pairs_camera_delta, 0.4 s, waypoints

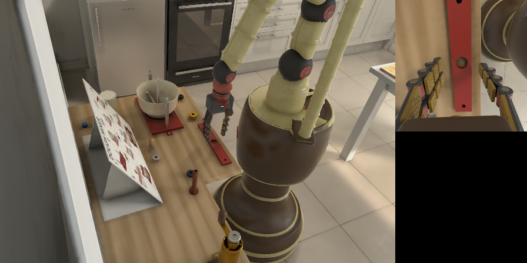R 69 5 1301, -8 75 66, 92 -19 33, 60. Base. Camera 912, 7 -75 -66

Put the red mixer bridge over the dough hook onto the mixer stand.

position x=-2 y=+26 z=+24 rotation rx=+0.0 ry=+0.7 rz=-0.7 grip=-40 | base forward=+0 left=+0 turn_left=+0.0
